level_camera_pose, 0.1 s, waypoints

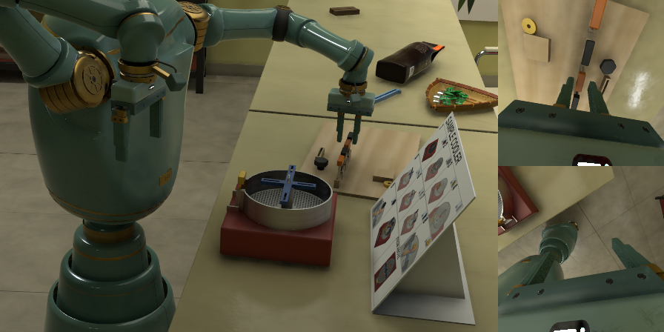R -167 587 1354, 0 100 0, -39 0 -92, 110. L 287 804 1937, 0 100 0, -97 0 26, 28. Base. Camera 897, 2 42 91, 100 -5 0
R458647589500600500461500408110 L572701734500600500403500526028 B500500500

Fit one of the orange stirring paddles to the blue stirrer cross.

R458647588 L571704734500600500403500526028
